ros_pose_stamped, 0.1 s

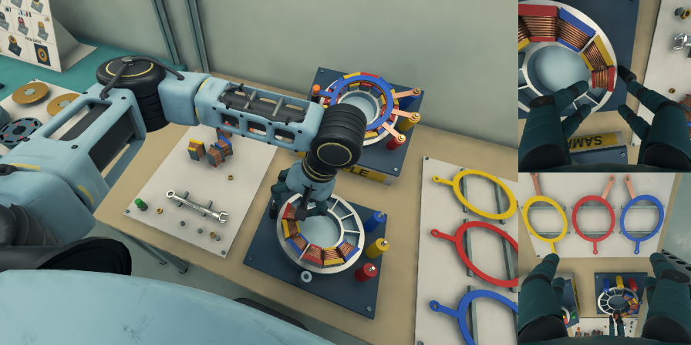R 413 -341 1131, 0 0 -100, -100 0 0, 112, tips 19 -66 131, 19 66 131, -19 66 131, -19 -66 131. L 370 39 974, 1 14 -99, 0 99 14, 47, tips 18 36 131, 19 -28 131, -19 -27 131, -19 27 131. Base. Camera 118 24 1443, 51 21 -83, 38 -93 0
right_pose: {position: {x: 0.4132, y: -0.3409, z: 1.1310}, orientation: {x: 0.706, y: -0.709, z: -0.001, w: 0.000}}
right_gripper: {position: 0.1117}
right_thumb: {thumb_x: 0.0186, thumb_y: -0.0659, thumb_z: 0.1311}
right_index: {index_x: 0.0186, index_y: 0.0658, index_z: 0.1312}
right_middle: {middle_x: -0.0186, middle_y: 0.0657, middle_z: 0.1312}
right_ring: {ring_x: -0.0186, ring_y: -0.0657, ring_z: 0.1312}
left_pose: {position: {x: 0.3704, y: 0.0389, z: 0.9745}, orientation: {x: 0.002, y: 0.997, z: 0.071, w: 0.005}}
left_gripper: {position: 0.0473}
left_thumb: {thumb_x: 0.0179, thumb_y: 0.0356, thumb_z: 0.1309}
left_index: {index_x: 0.0186, index_y: -0.0279, index_z: 0.1309}
left_middle: {middle_x: -0.0186, middle_y: -0.0270, middle_z: 0.1313}
left_ring: {ring_x: -0.0186, ring_y: 0.0269, ring_z: 0.1313}
base: {forward: 0.0000, left: 0.0000, turn_left: 0.000}

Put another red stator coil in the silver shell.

right_pose: {position: {x: 0.4137, y: -0.3405, z: 1.1309}, orientation: {x: 0.706, y: -0.709, z: -0.001, w: 0.000}}
right_index: {index_x: 0.0186, index_y: 0.0657, index_z: 0.1312}
left_pose: {position: {x: 0.3779, y: 0.0492, z: 0.9982}, orientation: {x: -0.020, y: 0.998, z: 0.065, w: 0.003}}
left_gripper: {position: 0.0493}
left_thumb: {thumb_x: 0.0185, thumb_y: 0.0371, thumb_z: 0.1314}
left_index: {index_x: 0.0186, index_y: -0.0282, index_z: 0.1312}
left_middle: {middle_x: -0.0186, middle_y: -0.0273, middle_z: 0.1315}
left_ring: {ring_x: -0.0186, ring_y: 0.0268, ring_z: 0.1314}
base: {forward: -0.0001, left: 0.0000, turn_left: 0.000}
